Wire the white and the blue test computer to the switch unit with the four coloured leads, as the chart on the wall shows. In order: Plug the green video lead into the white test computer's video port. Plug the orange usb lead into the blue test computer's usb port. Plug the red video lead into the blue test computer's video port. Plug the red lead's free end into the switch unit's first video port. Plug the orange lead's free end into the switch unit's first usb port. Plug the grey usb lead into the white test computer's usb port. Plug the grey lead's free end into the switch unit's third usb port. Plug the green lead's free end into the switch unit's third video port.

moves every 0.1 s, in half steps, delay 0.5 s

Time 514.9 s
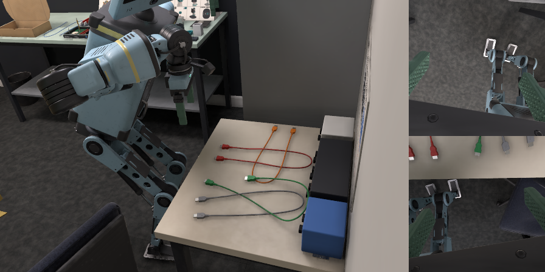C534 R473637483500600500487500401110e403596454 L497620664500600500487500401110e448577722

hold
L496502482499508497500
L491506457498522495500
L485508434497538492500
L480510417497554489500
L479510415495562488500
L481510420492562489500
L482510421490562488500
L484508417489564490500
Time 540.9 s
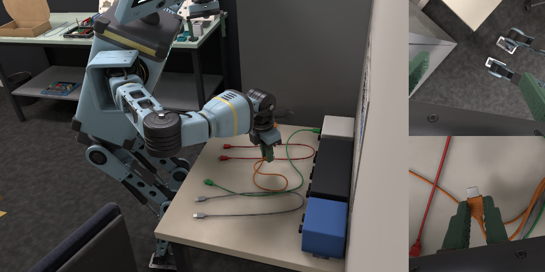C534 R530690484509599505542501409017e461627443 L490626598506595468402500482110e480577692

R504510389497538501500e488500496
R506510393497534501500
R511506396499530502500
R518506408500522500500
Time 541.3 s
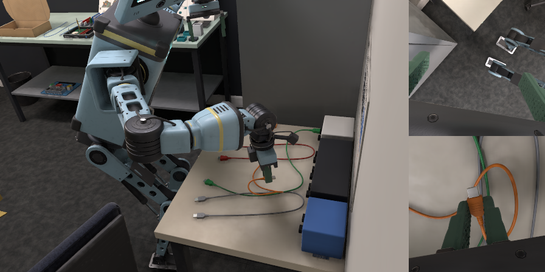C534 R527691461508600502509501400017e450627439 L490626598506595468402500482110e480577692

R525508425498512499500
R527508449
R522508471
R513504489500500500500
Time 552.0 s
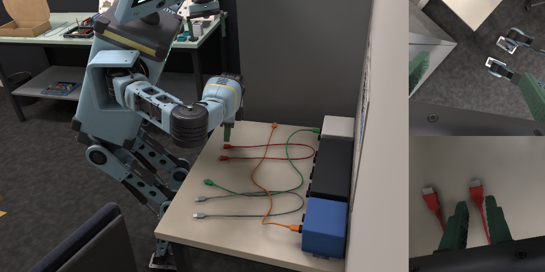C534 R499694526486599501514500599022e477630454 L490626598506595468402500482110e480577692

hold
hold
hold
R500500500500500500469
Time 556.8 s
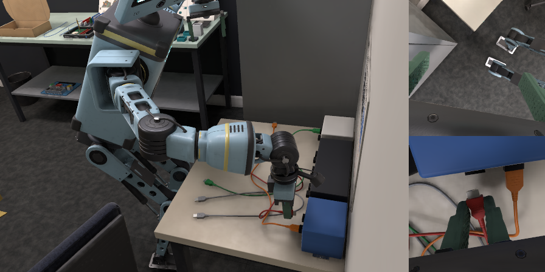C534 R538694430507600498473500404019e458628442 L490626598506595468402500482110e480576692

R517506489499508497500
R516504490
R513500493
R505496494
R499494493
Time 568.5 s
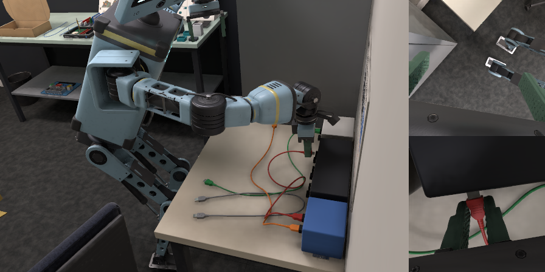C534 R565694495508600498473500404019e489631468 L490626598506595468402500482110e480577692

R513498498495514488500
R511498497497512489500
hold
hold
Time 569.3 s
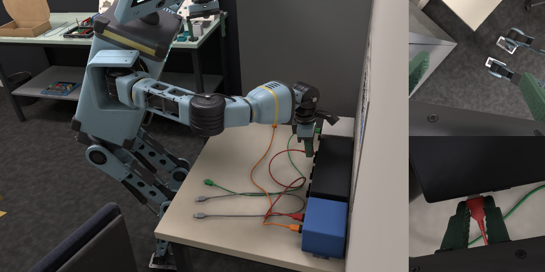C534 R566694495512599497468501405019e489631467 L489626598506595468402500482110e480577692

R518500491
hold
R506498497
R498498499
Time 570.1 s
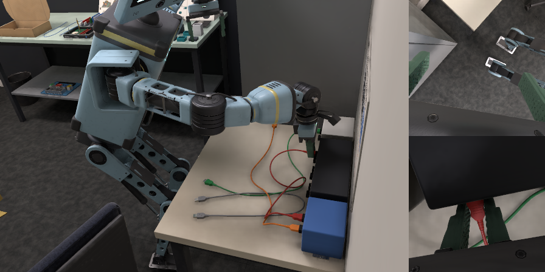C534 R567694495513599496466500406019e490631468 L489626598506595468402500482110e480577692

R497500501491500478500
R501498498493500483500
R505496498497500492500
R511496497e506492505
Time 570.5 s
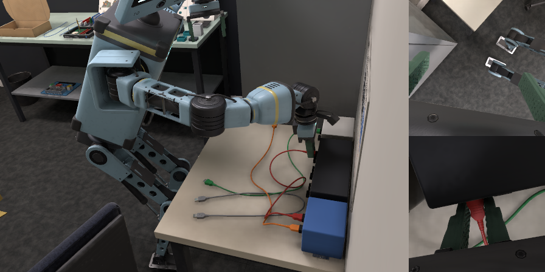C534 R567695495515599495466500406019e489631467 L490626598506595468402500482110e480577692

R514496494
R515496492
R513496493499502497500
R506496497
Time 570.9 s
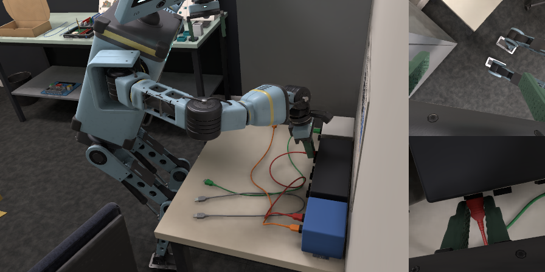C534 R567695494526596491466500406019e486631464 L490626597506595468402500482110e480577692

R501496498
R500496500
hold
hold
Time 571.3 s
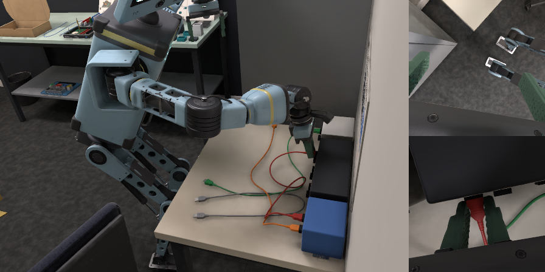C534 R568695494525597492466500406019e486631464 L489626598506595468402500482110e480576692

R500496500500500500515
R500496500500500500505
hold
hold
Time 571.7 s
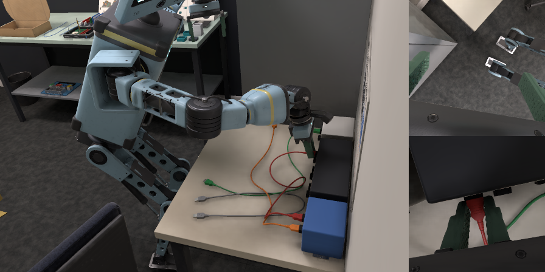C534 R568695494526596491466500406019e486631464 L490626598506595468402500482110e480576692

hold
hold
hold
hold
hold
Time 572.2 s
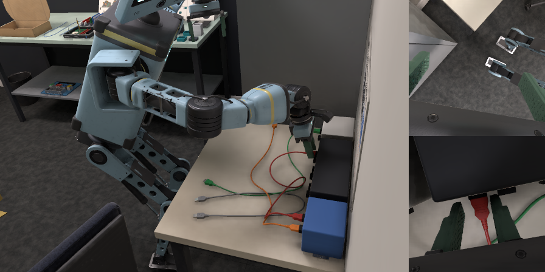C534 R568695496526596492466501406033e486631464 L490626598506595468402500482110e480576692

hold
R496492498
R494478499
R489458487
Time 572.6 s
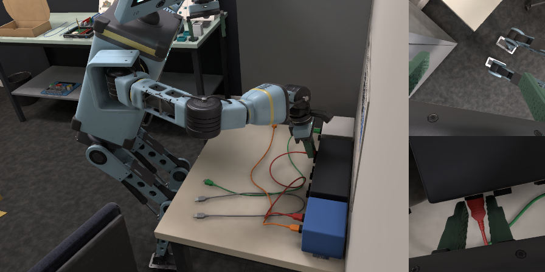C534 R568694494526596491466501406024e486630464 L490626598506595468402500482110e480576692

R480440469501500503500
R473444443502500505500
R467458415502500505500
R460476398503500508500e446484452
R457488392503500508500e447488454
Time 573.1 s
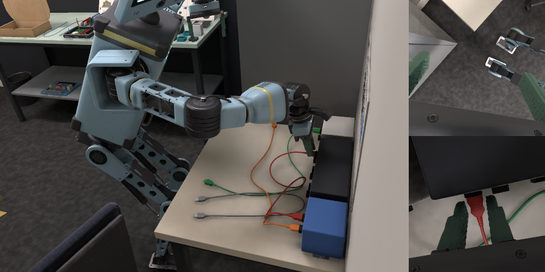C534 R567691494526596491466500406024e486630463 L490626598506595468402500482110e480576692

R457498392503500508500e449496460
R455508391503500508500
R463520406503500508500
R473548434
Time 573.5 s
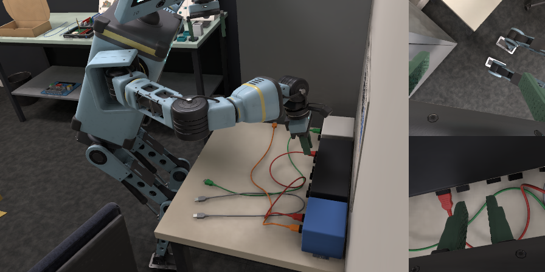C534 R560681480523597492466500406024e478625456 L490626598506595468402500482110e480576692

R487562464500500504500
R494564486
R490550502501500503500
R477526515
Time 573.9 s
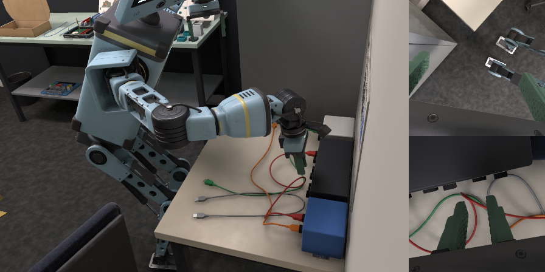C534 R551681457517598494466501406024e467624447 L490626598506595468402500482110e480577692

R459510526
R443504536e454490476
R435502543
R434498545
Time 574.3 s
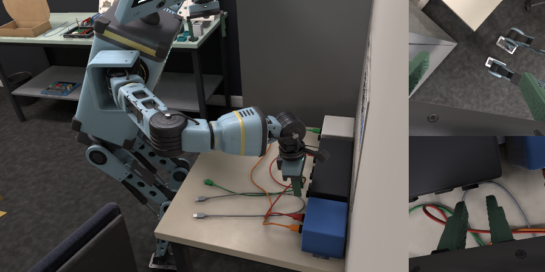C534 R548694450514599495466500406024e464629445 L490626598506595468402500482110e480577692

R433500546
R433502546
R432506548
R431506550
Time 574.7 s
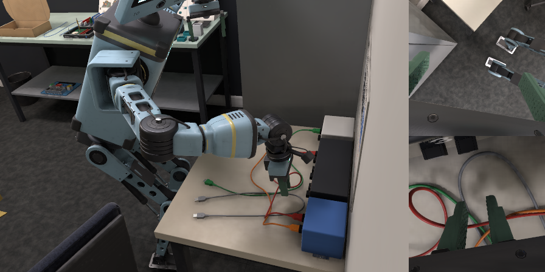C534 R538696456514599495466500406024e458629442 L490626598506595468402500482110e480577692

R429504551
R425500549
R430490543
R444478538
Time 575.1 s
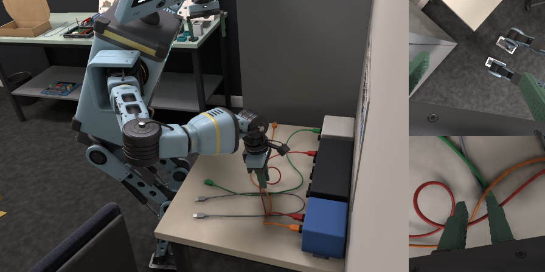C534 R524696466514599495466500406024e448629438 L490626598506595468402500482110e480577692

R463466533
R486458522
R501464512
R502482505
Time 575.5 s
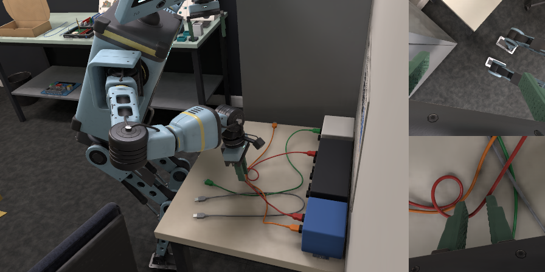C534 R508696477514599495466500406024e440629436 L490626598506595468402500482110e480577692

hold
hold
hold
hold
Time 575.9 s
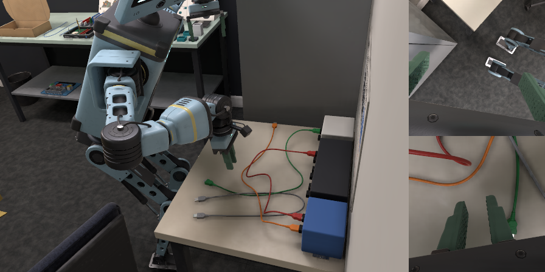C534 R502689483514599495466500406024e436628435 L490626598506595468402500482110e480577692

R517492524500488500505e532492508
R533484553500474500500
R552482581500454500500
R562486598500440500500
R566490599500430500500e607494549
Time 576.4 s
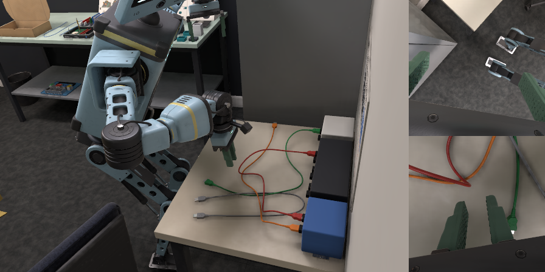C534 R502688483513599495466500406024e437627435 L490626598506595468402500482110e480577692

R561496595500428500500
R558498591501428498500
R556500592501428498500
R556506592501428498500
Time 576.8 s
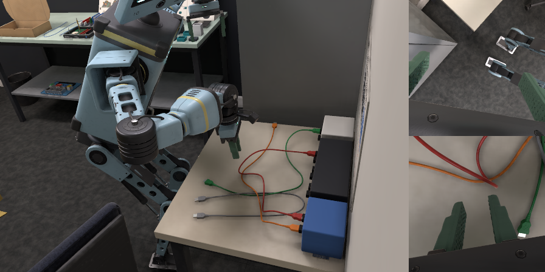C534 R508685494514599498485500401029e449626438 L490626598506595468402500482110e480577692

R556512592500426500500e575502573
R558518593500426500500
R557522595501430498500
R550530589501440498500
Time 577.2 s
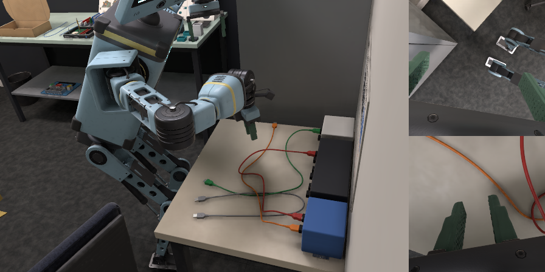C534 R522684515513599505538500407029e471626449 L490626598506595468402500482110e480577692

R544530575501452498500
R531526552500468500500
R518518530500482500500
R508510511501492498500
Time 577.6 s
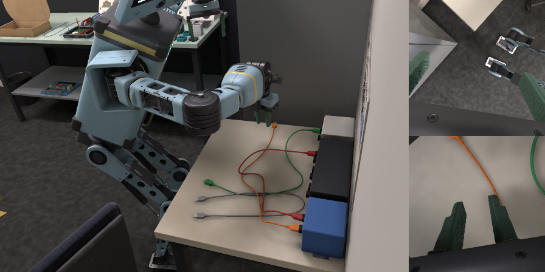C534 R535686535508599511581500441029e487627465 L490626598506595468402500482110e480577692

hold
hold
hold
R500522504e503502506
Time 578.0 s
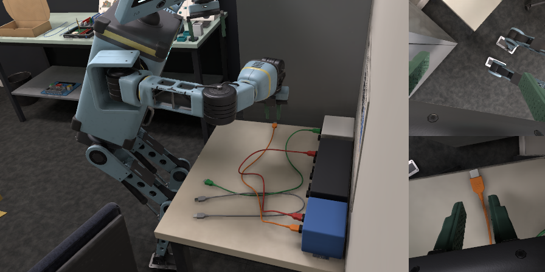C534 R544692551503599514597501474029e497632482 L490626598506595468402500482110e480577692

R503540508498502499500
R501542507
R499532502
R500522500
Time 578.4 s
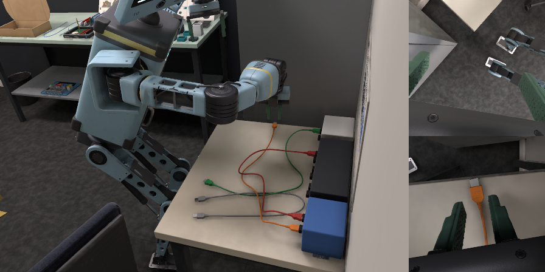C534 R545693553503599514597500478029e498632483 L490626598506595468402500482110e480577692

R500516500
hold
R500502500
hold
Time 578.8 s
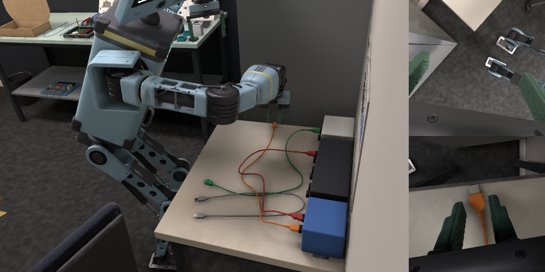C534 R546700554503599513597500477029e499635485 L490626598506595468402500482110e480577692

hold
R500500500500500500471
hold
hold
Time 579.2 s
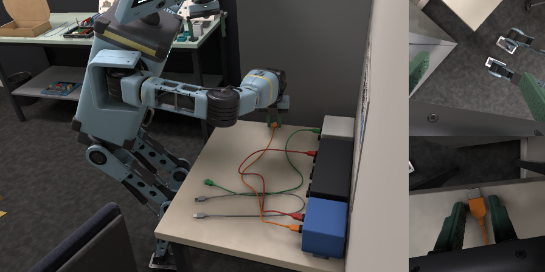C534 R545703554503599513597500477029e498637485 L490626598506595468402500482110e480577692

hold
hold
hold
hold
hold
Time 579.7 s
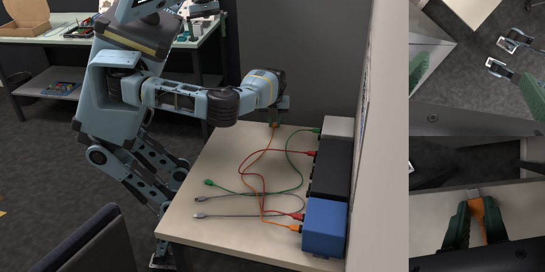C534 R545703554503599513597500477017e498637485 L490626598506595468402500482110e480577692

R501492498
R501478498
R503458481500512500500
R506440454499534502500
R511442431499552502500
R512464416496560503500e477472452
R511488413496564503500e473482452
R509496417496566503500e473490457
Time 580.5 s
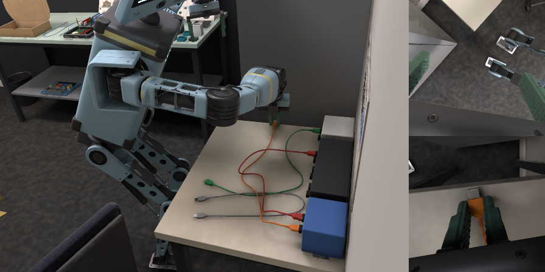C534 R546700553504599513597500476017e498636485 L490626598506595468402500482110e480577692

R508498421498566504500e476494463
R508496419498568504500
R508496419497568501500
R507498418499566502500
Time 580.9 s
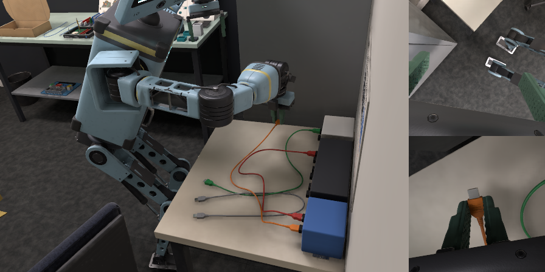C534 R548690538507599510580500440017e494630476 L490626598506595468402500482110e480577692

R507504413498566504500
R510508411498564504500e479498476
R519510415499560502500e484498483
R527512426501548503500e494504495
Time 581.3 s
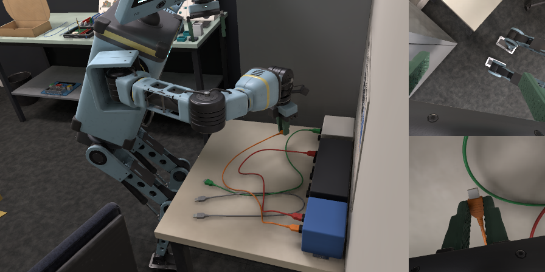C534 R549689520509600504541500409017e489628467 L490626598506595468402500482110e480577692

R530516446501532503500e505508507
R530514468500514500500
R522510484
hold
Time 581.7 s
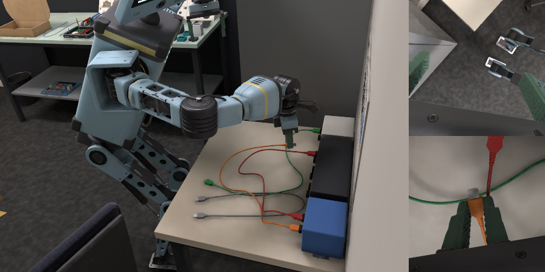C534 R551690501507600499493500400017e483628461 L490626598506595468402500482110e480577692

R503500499
R500500500
hold
R506502497
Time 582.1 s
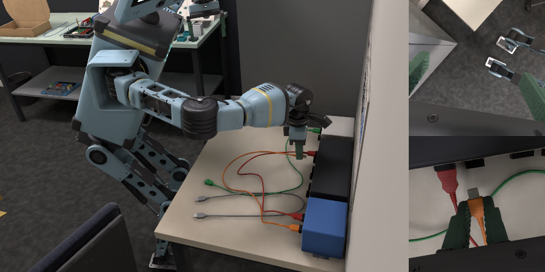C534 R557693491506600499473500404017e484629461 L490626598506595468402500482110e480576692

R518504487499502497500
R522506484
R516504490
R508498493
R504494493
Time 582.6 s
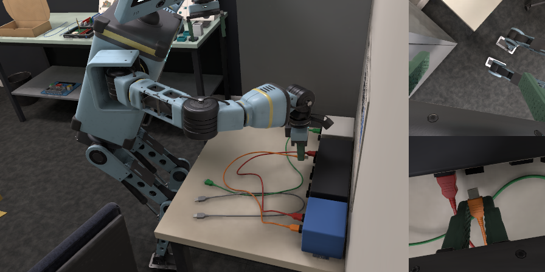C534 R558694491506600498474500404017e484630462 L490626598506595468402500482110e480576692

R503494490499500497500
R503494490
R505496491497504496500
R510500494496512491500
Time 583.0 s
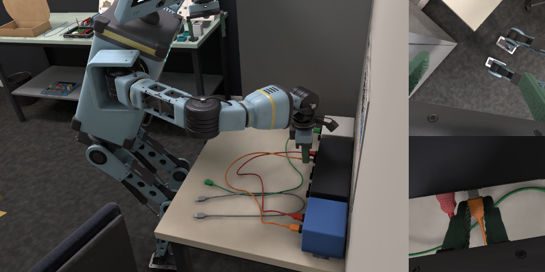C534 R562695488507600498473500404017e486630463 L490626598506595468402500482110e480576692

R511500497497514489500
hold
R505500494497502496500
hold
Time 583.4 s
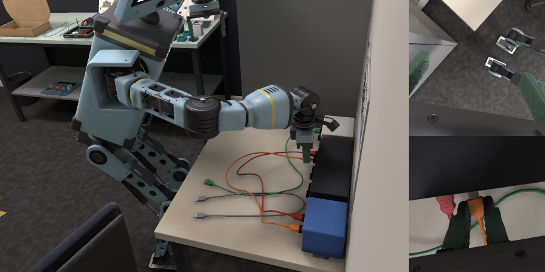C534 R562694487507600498474501404017e485630463 L490626598506595468402500482110e480576692

hold
R512500495497502496500
R517502493498504495500
R522502493498504495500
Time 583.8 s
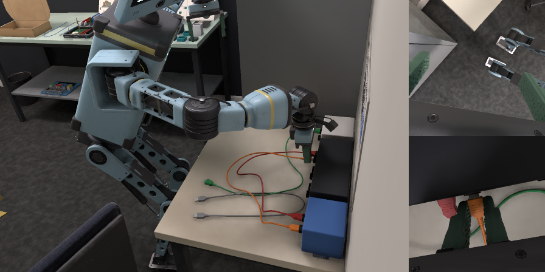C534 R563694487511599497467501405017e485630463 L489626598506595468402500482110e480576692

R522500491
hold
hold
R509500496
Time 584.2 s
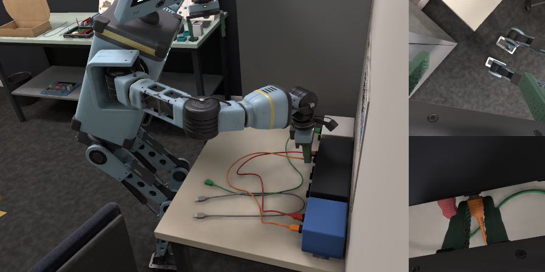C534 R563694487512599496467500405017e485630463 L489626598506595468402500482110e480576692

R504500497
R501500498
hold
hold
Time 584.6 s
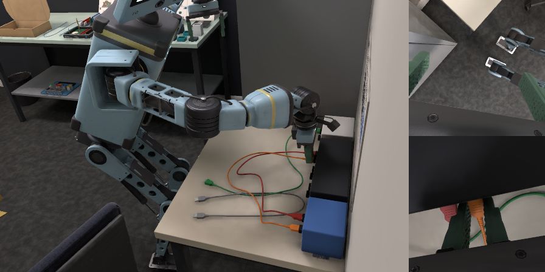C534 R564694487512599495466500406017e486631464 L489626598506595468402500482110e480576692

R503500499500500500514
R503500499500500500505
hold
hold
